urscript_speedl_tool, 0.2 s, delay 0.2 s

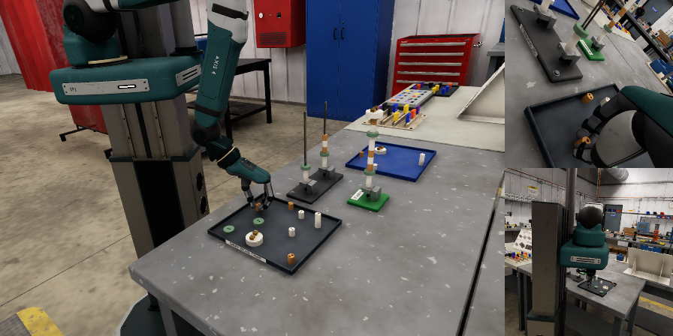R -20 446 744, 0 100 0, 97 0 -26, 6, tips 14 36 125, 22 57 126, 4 58 125. Base. Camera 473, -3 42 91, 100 8 0

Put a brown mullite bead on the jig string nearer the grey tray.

speedl(in_tool([-0.012, 0.025, -0.153, 0.00, 0.00, 0.02]), a=5)
rq_move(255)
set_thumb([0.005, 0.003, 0.001])
set_index([0.000, 0.000, 0.000])
set_middle([0.001, -0.006, -0.002])
set_base([0.000, 0.000, 0.00])
